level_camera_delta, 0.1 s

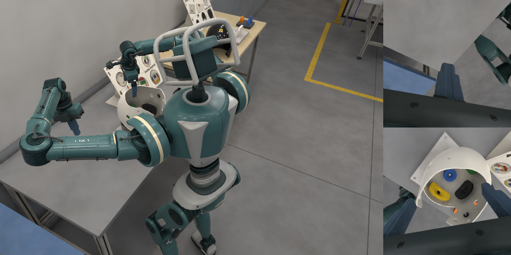R -260 793 1139, -9 99 14, -45 -16 88, 110. L -436 831 853, 21 97 -14, 98 -22 -2, 0. Base. Camera 1151, 3 68 74, 100 -4 0

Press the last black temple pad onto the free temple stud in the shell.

R512500555500512511500 L500500500 B500500500
